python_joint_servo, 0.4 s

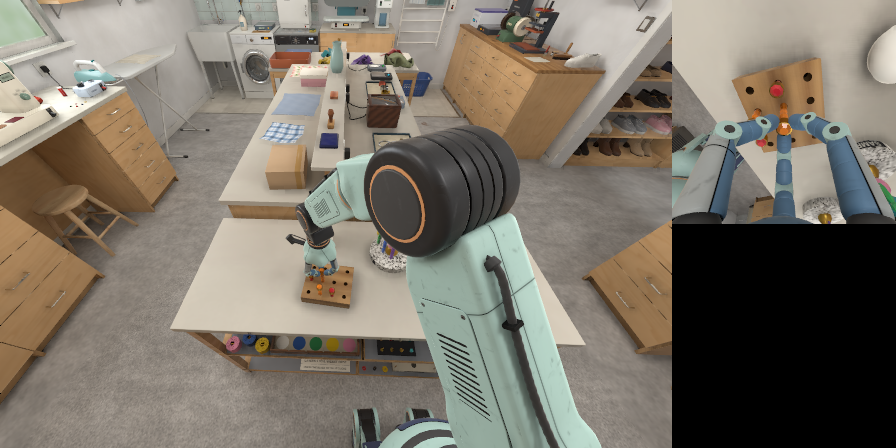R joints -30 34 101 -7 39 86, 426 253 103, 0 0 -100, 62 -78 0, 14, tips 0 -15 146, 13 7 146, -13 8 146. Torso joints 274. Base. Camera 51 210 742, 66 0 -75, 0 -100 0
arm.servo_j([-0.518, 0.586, 1.758, -0.116, 0.681, 1.507])
arm.gripper.move(0.014)
arm.move_thumb(0.000, -0.015, 0.146)
arm.move_index(0.013, 0.007, 0.146)
arm.move_middle(-0.013, 0.008, 0.146)
torso.move(0.274)
base.move(0.000, 0.000, 0.000)

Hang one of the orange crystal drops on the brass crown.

arm.servo_j([-0.467, 0.430, 1.791, -0.093, 0.798, 1.453])
arm.gripper.move(0.001)
arm.move_thumb(0.000, -0.008, 0.143)
arm.move_index(0.002, 0.001, 0.141)
arm.move_middle(-0.003, 0.002, 0.141)
